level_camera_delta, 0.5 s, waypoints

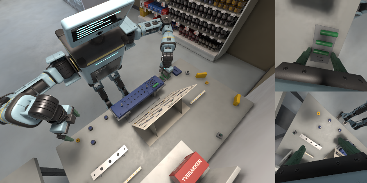R -346 573 196, 0 100 1, -2 -1 100, 110. L 185 856 739, 1 100 0, -62 1 79, 66. Base. Camera 887, -6 83 56, 100 7 0

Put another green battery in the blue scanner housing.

R500500500 L500500500500500500444 B500500500
